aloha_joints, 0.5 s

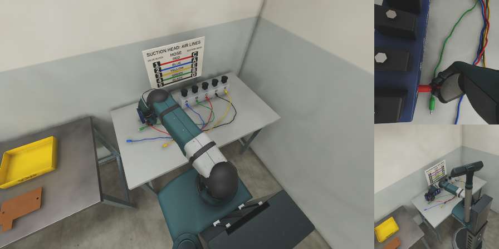R joints -10 75 66 34 137, 696 123 51, 44 49 -75, -42 -63 -65, 0, tips 14 44 121, 25 53 126, 6 48 123. Torso joints 815. Base. Head -27 56. Camera 4 141 935, 50 -26 -82, -46 -89 0
[-0.173, 1.303, 1.153, 0.590, 2.391, 0.00, 0.014, 0.044, 0.121, 0.025, 0.053, 0.126, 0.006, 0.048, 0.123, 0.815, 0.000, 0.000, 0.000, -0.475, 0.970]

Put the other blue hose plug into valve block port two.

[-0.166, 1.247, 1.251, 0.536, 2.349, 0.37, 0.015, 0.022, 0.124, 0.024, 0.071, 0.125, 0.006, 0.072, 0.126, 0.815, 0.000, 0.000, 0.000, -0.475, 0.970]
